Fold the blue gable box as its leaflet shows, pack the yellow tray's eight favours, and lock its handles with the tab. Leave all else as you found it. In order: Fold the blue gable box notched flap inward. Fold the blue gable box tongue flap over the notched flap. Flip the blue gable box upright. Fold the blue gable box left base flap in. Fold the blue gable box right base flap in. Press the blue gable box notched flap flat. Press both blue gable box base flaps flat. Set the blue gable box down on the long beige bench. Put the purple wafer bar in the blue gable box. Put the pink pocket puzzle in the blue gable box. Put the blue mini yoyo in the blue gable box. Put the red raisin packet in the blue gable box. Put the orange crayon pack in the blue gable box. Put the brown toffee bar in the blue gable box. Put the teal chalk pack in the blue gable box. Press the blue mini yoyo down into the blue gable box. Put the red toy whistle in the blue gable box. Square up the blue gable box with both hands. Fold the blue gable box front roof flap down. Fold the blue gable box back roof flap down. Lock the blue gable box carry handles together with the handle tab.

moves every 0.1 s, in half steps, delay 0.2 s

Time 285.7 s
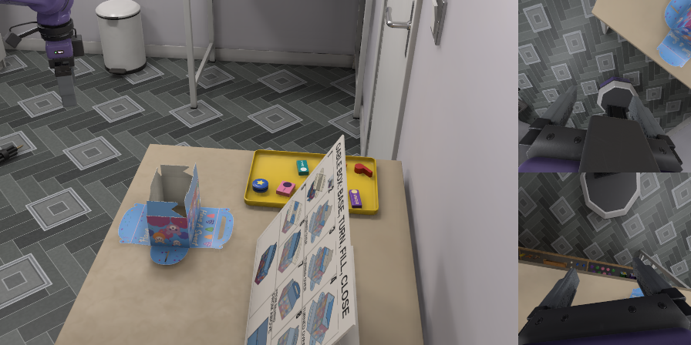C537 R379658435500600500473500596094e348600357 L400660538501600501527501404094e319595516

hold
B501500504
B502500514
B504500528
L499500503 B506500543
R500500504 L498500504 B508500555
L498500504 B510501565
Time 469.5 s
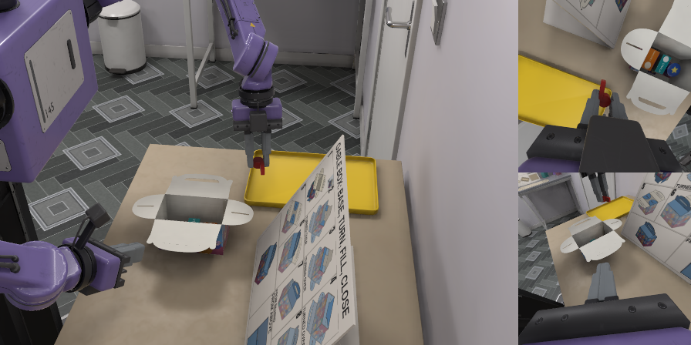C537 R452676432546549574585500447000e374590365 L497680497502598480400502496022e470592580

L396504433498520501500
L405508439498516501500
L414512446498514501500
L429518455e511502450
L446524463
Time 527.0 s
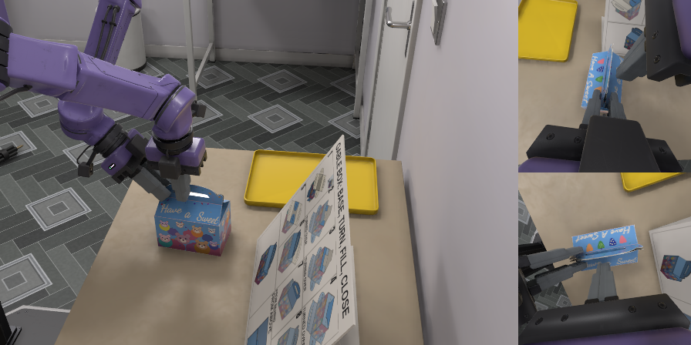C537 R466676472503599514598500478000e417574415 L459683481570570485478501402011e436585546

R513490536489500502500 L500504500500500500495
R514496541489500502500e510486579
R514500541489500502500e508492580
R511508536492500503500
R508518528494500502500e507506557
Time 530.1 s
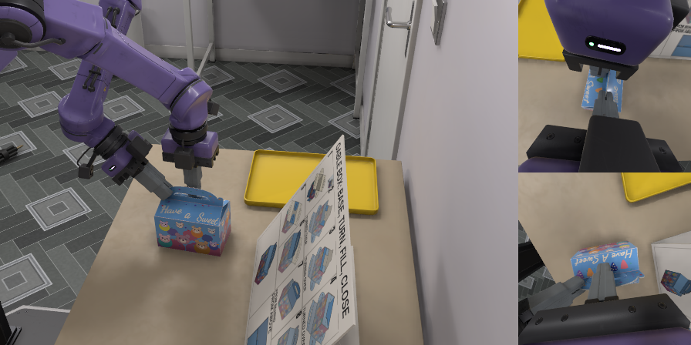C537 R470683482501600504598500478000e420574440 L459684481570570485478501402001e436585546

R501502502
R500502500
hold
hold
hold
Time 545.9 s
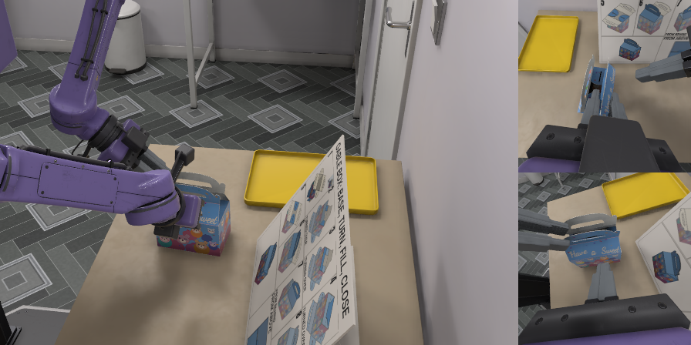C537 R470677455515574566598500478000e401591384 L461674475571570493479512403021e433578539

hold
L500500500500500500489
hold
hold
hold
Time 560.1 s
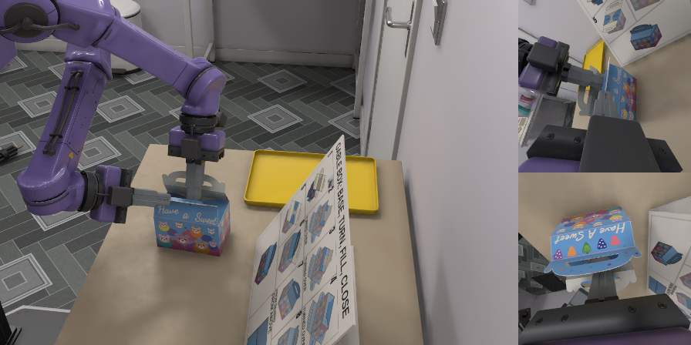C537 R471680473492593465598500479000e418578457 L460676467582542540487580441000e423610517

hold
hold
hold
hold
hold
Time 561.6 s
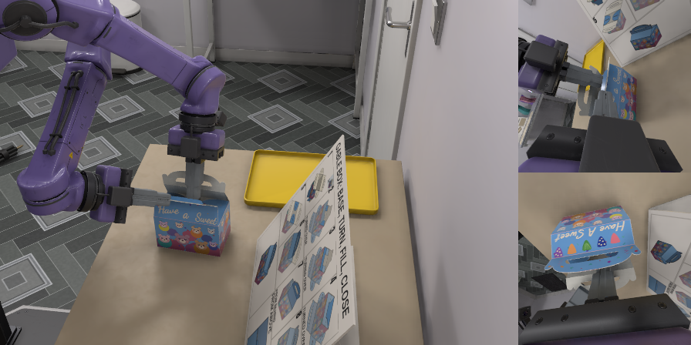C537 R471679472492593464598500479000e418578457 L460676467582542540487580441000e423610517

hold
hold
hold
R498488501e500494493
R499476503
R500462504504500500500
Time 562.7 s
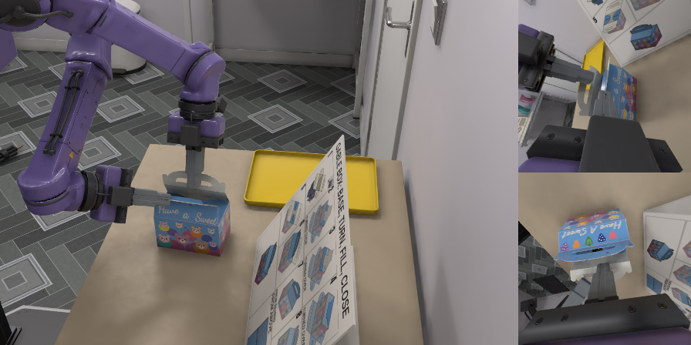C537 R472671474495596474598500479000e417570451 L460676468582543539487579440000e424610518

R514482503542500492500e498476414 L502496511469500508500e532508558
R514484503544500491500 L504498514467500507500
R514486500543500489500 L503498517463500509500
R516488499543500489500 L505498518462500507500
R518490498543500489500 L505500518460500508500
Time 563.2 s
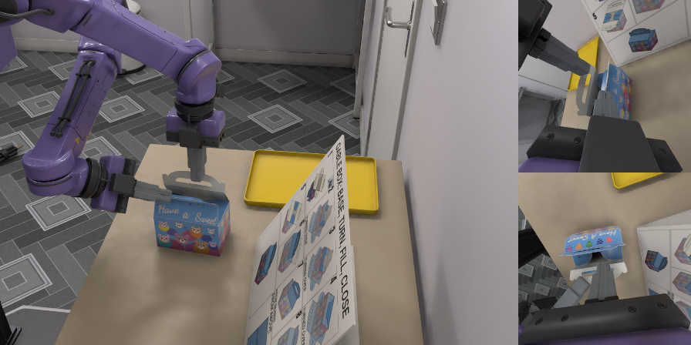C537 R474668475501600504598500479000e417565435 L461675470579554528484564425000e430611529

R518490498544500491500 L505502518460500508500
R519490497544500491500 L506502520460498508500
R519488497542500492500e492540408 L504502521462498507500e508534585
R520488494538500493500 L504504521462500507500
R519488493531500492500 L504508521462500507500
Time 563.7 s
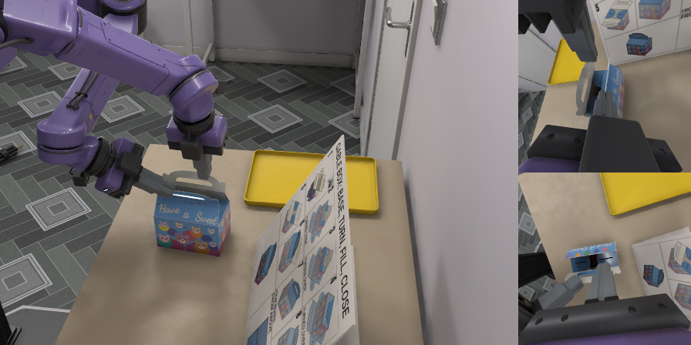C537 R478666474507595530598500479000e415569417 L461675473576564514481542411000e434616546

R515490493520500494500 L504510521463500509500
R507494496512500497500 L504512521465500508500
L505514518468500509500
R500500500 L505516518471500506500
L502516515473500505500
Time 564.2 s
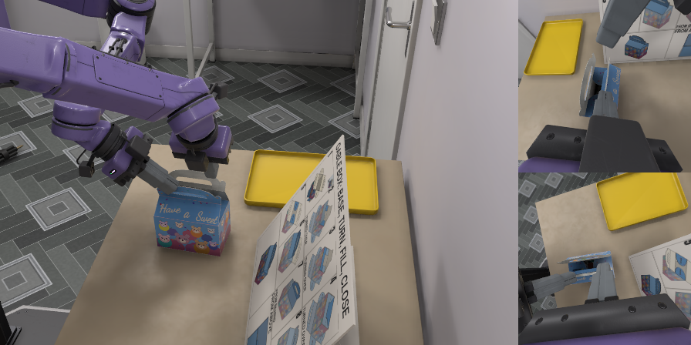C537 R481664473510588546598500479000e414574408 L462677477572569496479517404000e433623562

L502516515474500504500e477534554
L503516512477500505500
L502516511479500504500
L501514509482500505500
L500512507483500503500
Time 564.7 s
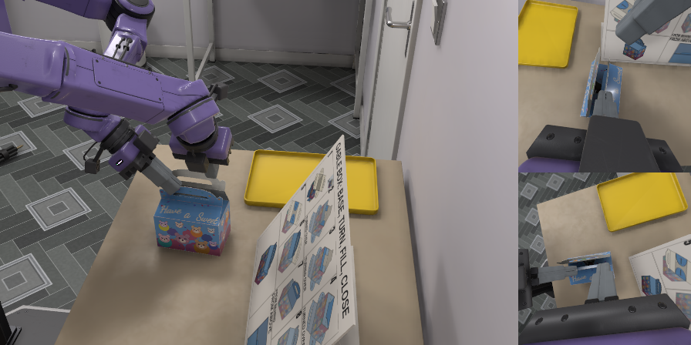C537 R481664473510588547598500479000e414574408 L463681481569570483479497402000e429630573

L500512504486500504500
L502510503488500503500
hold
hold
hold
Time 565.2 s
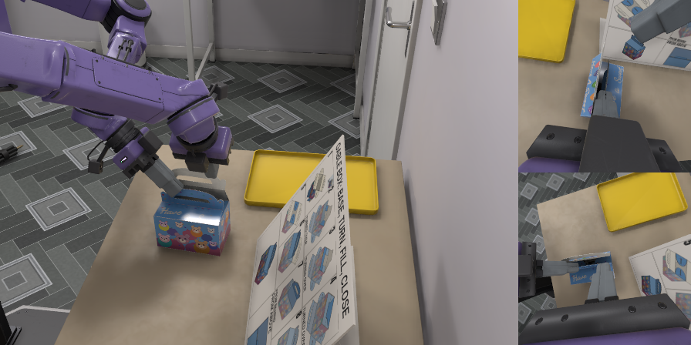C537 R481664473510588547598500479000e414574408 L463683482567570476479487403000e426632578

hold
L500502500
L500502500497500499500
L501504502
hold
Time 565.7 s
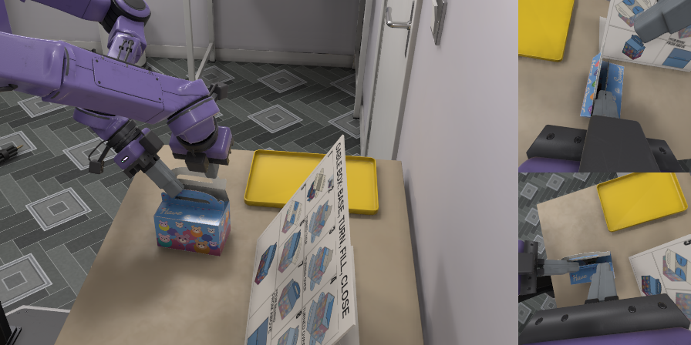C537 R481664473510588547598500479000e414574408 L463683482567570475479485403000e426633578

hold
hold
hold
hold
hold
hold
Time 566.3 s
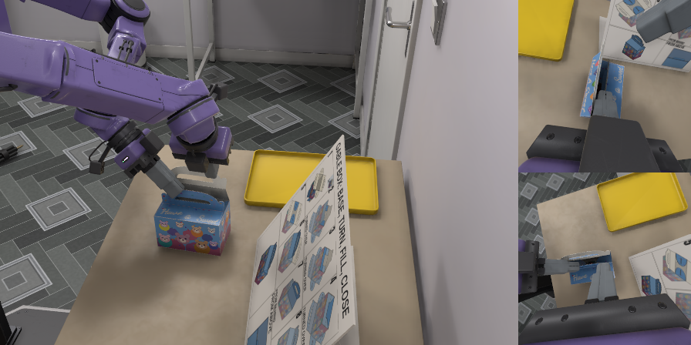C537 R481664473510588547598500479000e414574408 L463684482567569474479485403000e425633579

hold
hold
hold
hold
hold
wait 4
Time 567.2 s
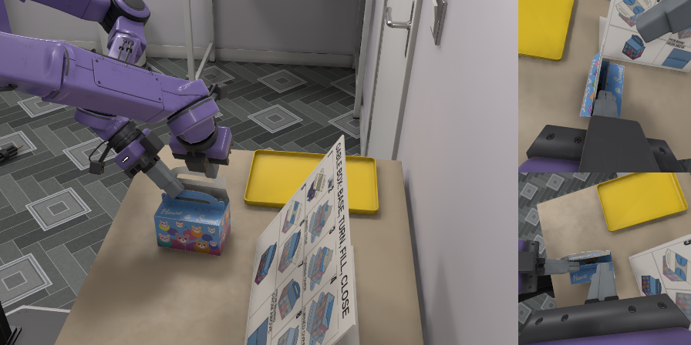C537 R481664473510588547598500479000e414574408 L463684482567569474479485403000e425633579

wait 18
L500502500497500499500
hold
L500504500496500500500
L500504500
L500504500
L500504500498500501500
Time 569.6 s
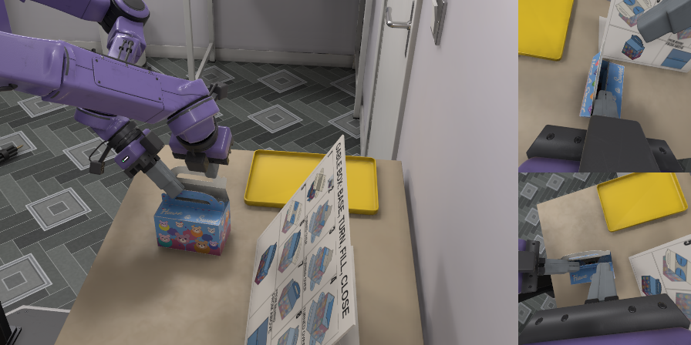C537 R481664473510588547598500479000e414574408 L463684482567569473479483404000e425633579

hold
hold
hold
hold
hold
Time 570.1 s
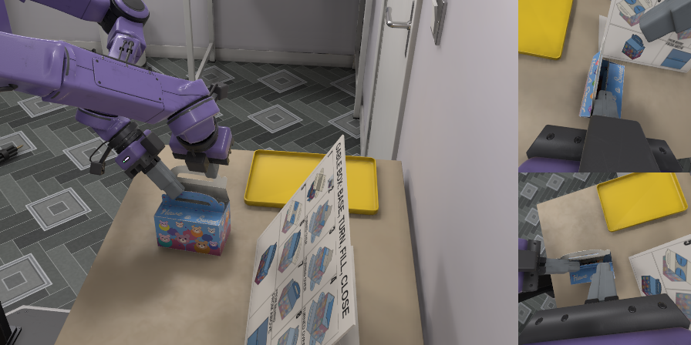C537 R481664473510588547598500479000e414574408 L463685482567569473479482404000e424633580

hold
hold
L500498500
hold
hold
hold
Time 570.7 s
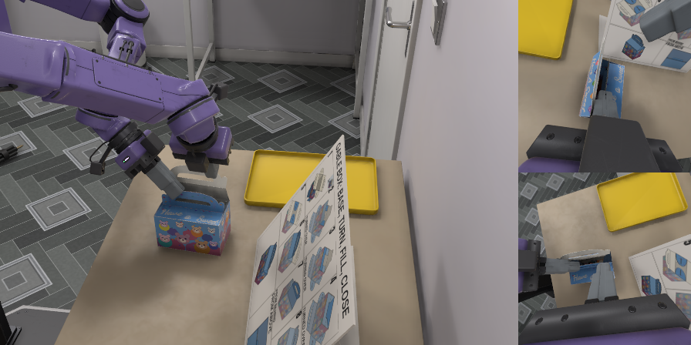C537 R481664473510588547598500479000e414574408 L463685482567569473479482404000e425633580

hold
hold
hold
hold
hold
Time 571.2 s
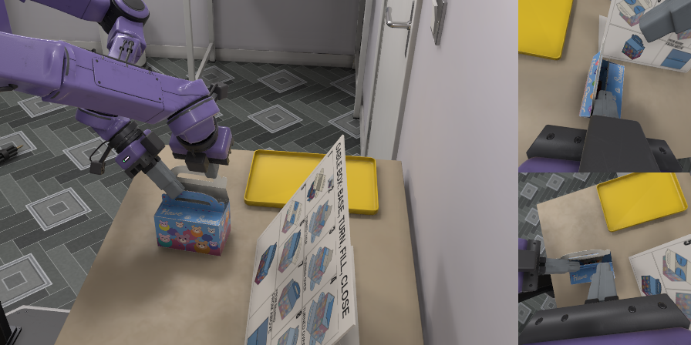C537 R481664473510588547598500479000e414574408 L463684482567569473479482404000e425633580

hold
hold
hold
hold
hold
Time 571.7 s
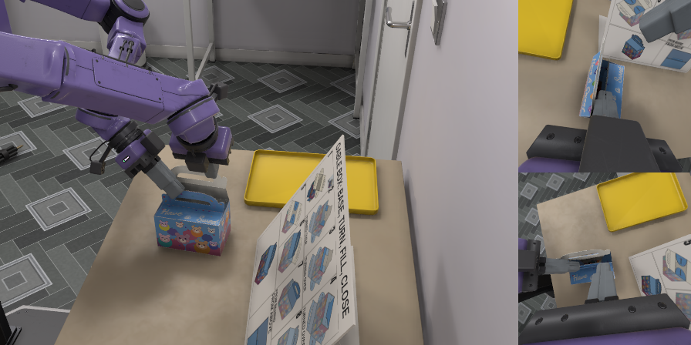C537 R481664473510588547598500479000e414574408 L463684482567569473479482404000e425633580

hold
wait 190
L499496498503500498500
L499492498508500497500e504496488
L498486497512500497500
L498482497515500498500
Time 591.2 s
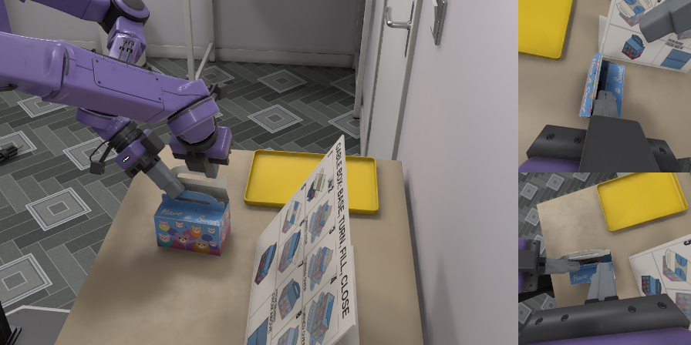C537 R481664473510588547598500479000e414574408 L463684482567569473479483404000e425633579

L497480492517500497500
L497480492518500495500
L498480489518500495500
L498482489518500495500
L497484488517500497500
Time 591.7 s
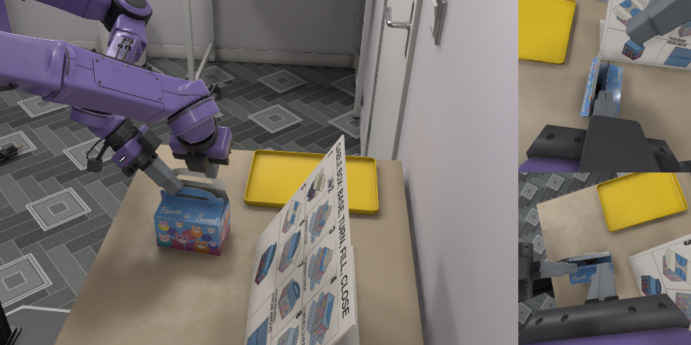C537 R481664473510588547598500479000e414574408 L463680481569570482479495402000e428629574

L498488489512500497518
L498492494508500497500
L501496497
hold
hold
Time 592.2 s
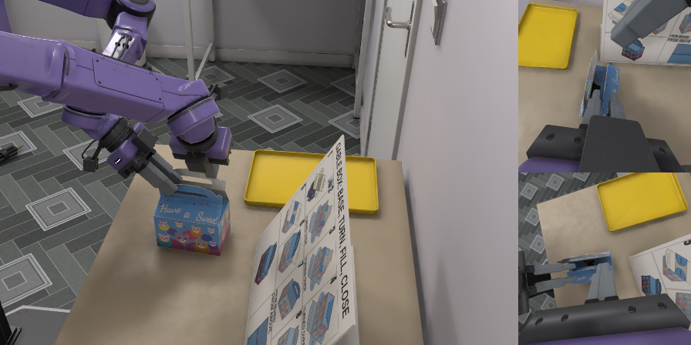C537 R481664473510588547598500479000e414574408 L463678479570570487479504402018e431626568

hold
hold
hold
hold
hold
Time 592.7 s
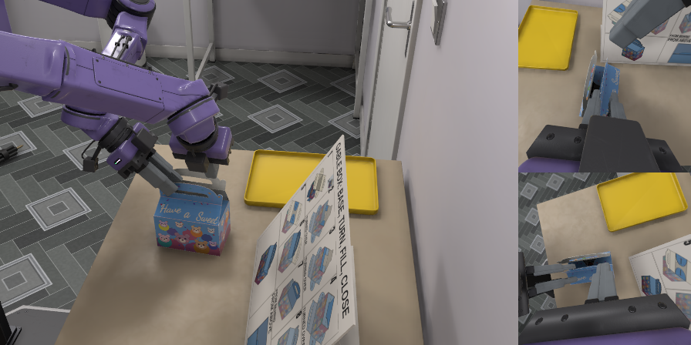C537 R481664473510588547598500479000e414574408 L463678479570570488479504402018e431626568

hold
hold
L499500503494500502492e493512511
L500502504488500503482
L502502506482500505500
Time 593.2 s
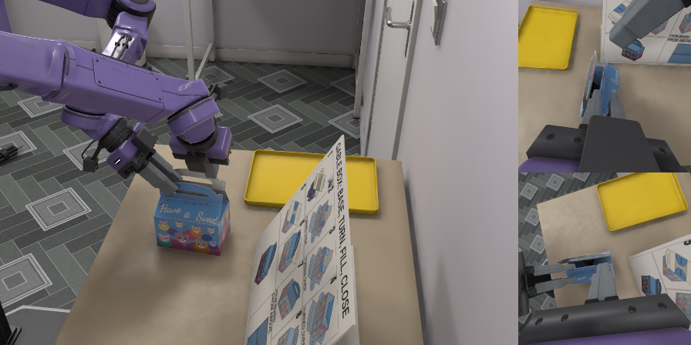C537 R481664473510588547598500479000e414574408 L463678479570570487479503402011e431626568

L502502506482500505500
L500502504485500502500
L499502503
L501502502496500500500
L499504503
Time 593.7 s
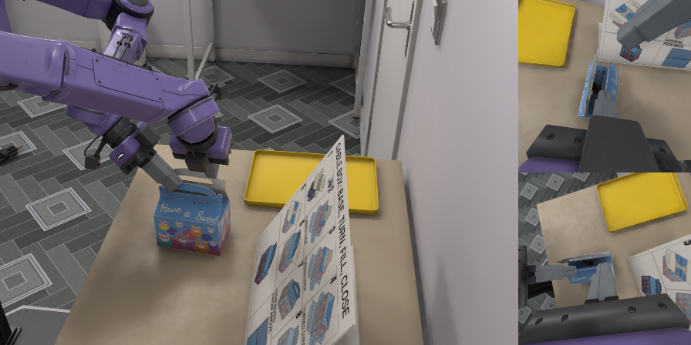C537 R481664473510588547598500479000e414574408 L463678480569570479479492403000e428629574

L500508504498500501500
L500512507497500502500
L502514506
L502514506496500500500
L500514504
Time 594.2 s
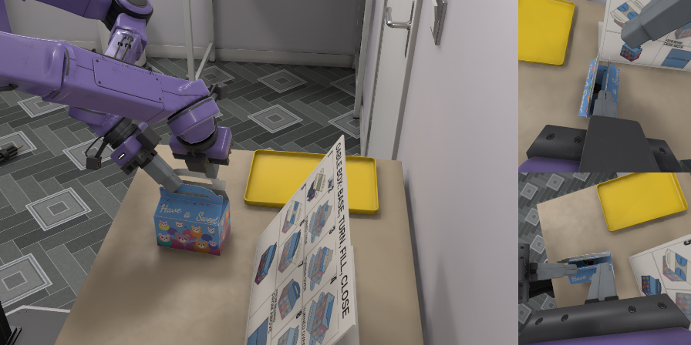C537 R481664473510588547598500479000e414574408 L463680481568570478479490403000e427630576

L500514504496500500500
L500516504
L499514503497500502500e488514507
L499512503
L500510500498500501500
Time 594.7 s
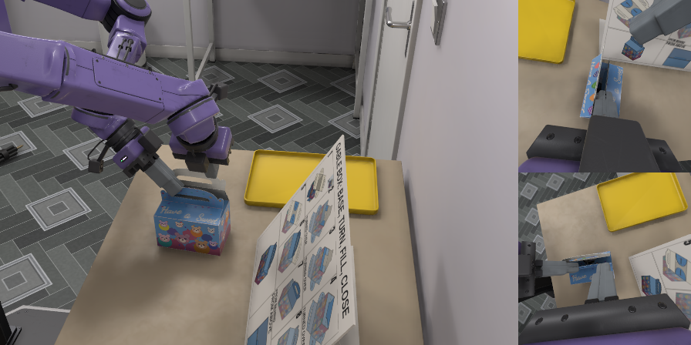C537 R481664473510588547598500479000e414574408 L463683481568570477479488403000e426632577

hold
L500504500
hold
hold
hold
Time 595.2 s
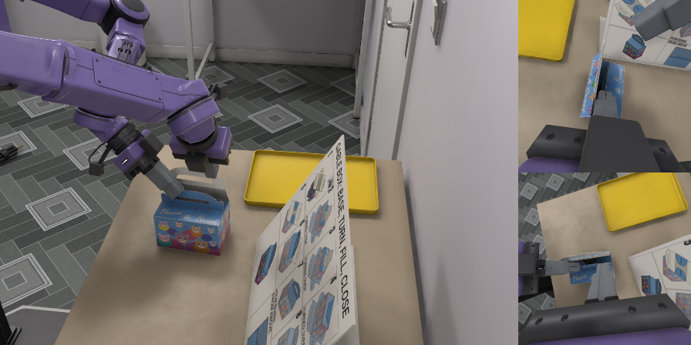C537 R481664473510588547598500479000e414574408 L463684482568570476479487403000e425633578

L500502500
hold
L500504500
hold
hold
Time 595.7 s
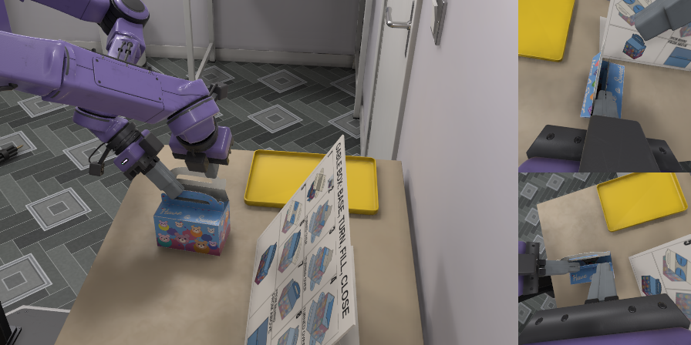C537 R481664473510588547598500479000e414574408 L463684482568570476479487403000e425633578

hold
hold
hold
hold
hold
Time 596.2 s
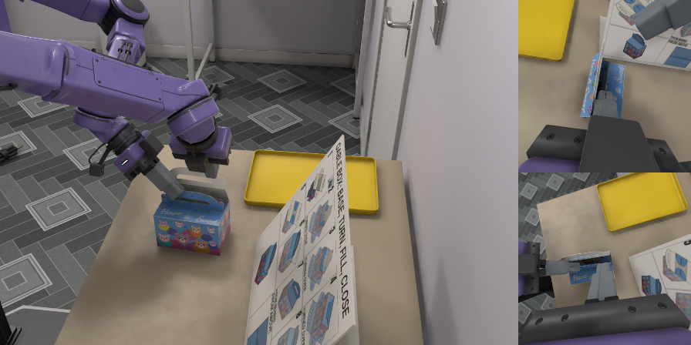C537 R481664473510588547598500479000e414574408 L463684482568570476479487403000e425633578

hold
hold
hold
hold
hold
hold
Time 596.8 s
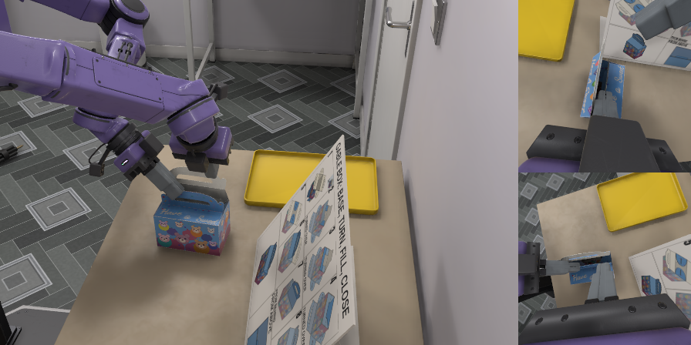C537 R481664473510588547598500479000e414574408 L463685482568570476479487403000e425633578

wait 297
L500496500
L500492500502500499500
L499488498504500500500
L499486498506500498500
L500484496506500498500
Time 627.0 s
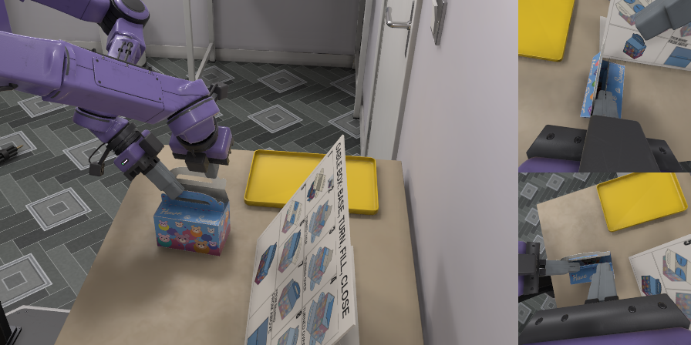C537 R481664473510588547598500479000e414574408 L463684482568570476479488403000e425633577

L500484496506500498500
L498482494508500497500
L498484494508500497500
L498486494506500498500
L498488494504500500515
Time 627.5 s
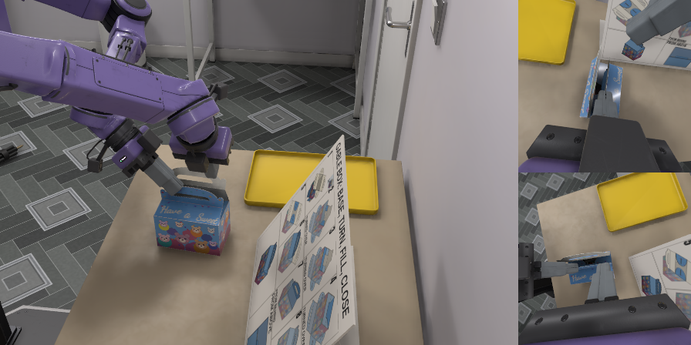C537 R481664473510588547598500479000e414574408 L463680481569570480479493403000e428630575

hold
L499496498502500499500
hold
hold
hold
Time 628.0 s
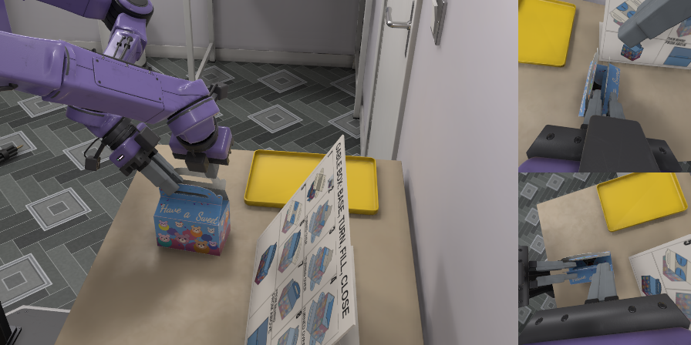C537 R481664473510588547598500479000e414574408 L463679480569570482479495402015e429629573

hold
hold
hold
hold
hold
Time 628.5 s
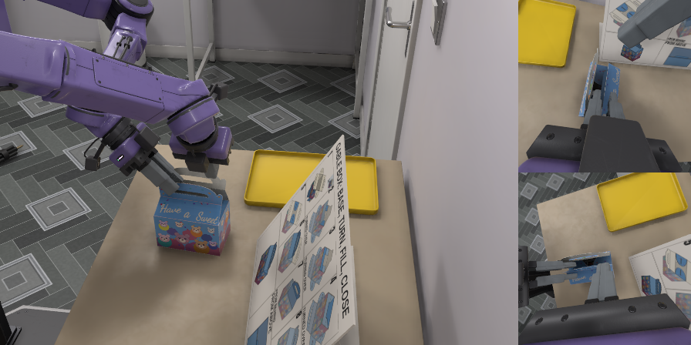C537 R481664473510588547598500479000e414574408 L463679480569570482479495402015e429629573

hold
hold
hold
L497498495
R498502501 L496496490
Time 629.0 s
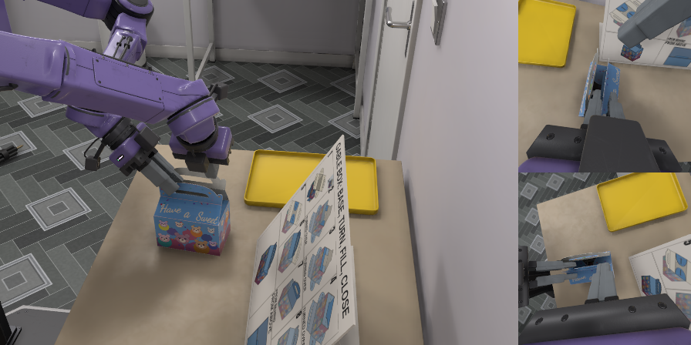C537 R481664473510588547598500479000e414574408 L463679480569570482479495402015e429629573

R498504501 L497494488
R498508501 L498492489
R500510500 L498492489
R501512502 L497490488
R501512502 L496490486e501502487
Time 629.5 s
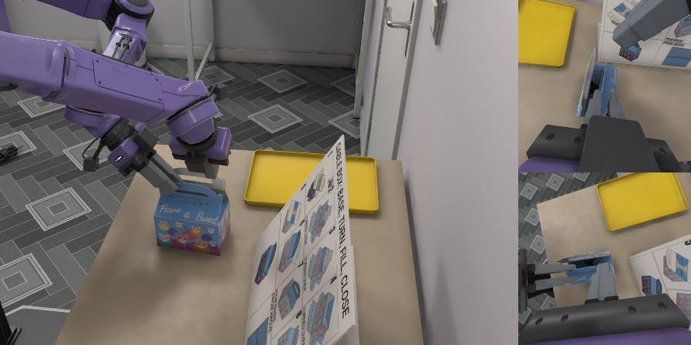C537 R480665473510588547598500479000e414575408 L463678478569570482479495402015e429628571

R499514503 L498490485
R500516500 L497490483
R500518500 L497492483
R501518502 L497492483
R501520502 L496494486
